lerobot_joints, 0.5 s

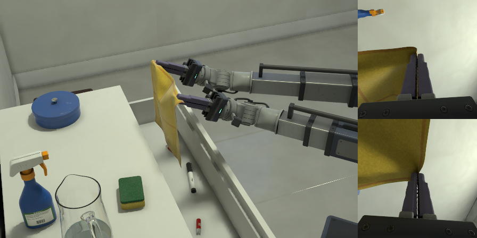R joints -16 138 138 136 -39 -39, 854 162 374, 64 63 45, -32 -31 89, 2. L joints -1 44 64 -125 -51 24, 710 308 374, 64 63 45, -32 -31 89, 2. Torso joints 494. Camera 223 1296 1124, 36 -72 -60, -90 -43 -3
{"right_j1.pos": -15.6, "right_j2.pos": 138.3, "right_j3.pos": 138.2, "right_j4.pos": 136.0, "right_j5.pos": -38.5, "right_j6.pos": -39.1, "right_grip.pos": 2, "left_j1.pos": -1.3, "left_j2.pos": 44.3, "left_j3.pos": 63.8, "left_j4.pos": -124.9, "left_j5.pos": -51.4, "left_j6.pos": 23.5, "left_grip.pos": 2, "t1.pos": 494.0}

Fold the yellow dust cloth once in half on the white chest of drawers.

{"right_j1.pos": -15.2, "right_j2.pos": 133.1, "right_j3.pos": 133.1, "right_j4.pos": 123.0, "right_j5.pos": -33.9, "right_j6.pos": -28.4, "right_grip.pos": 0, "left_j1.pos": -2.3, "left_j2.pos": 40.3, "left_j3.pos": 59.6, "left_j4.pos": -113.7, "left_j5.pos": -49.4, "left_j6.pos": 16.0, "left_grip.pos": 1, "t1.pos": 494.0}
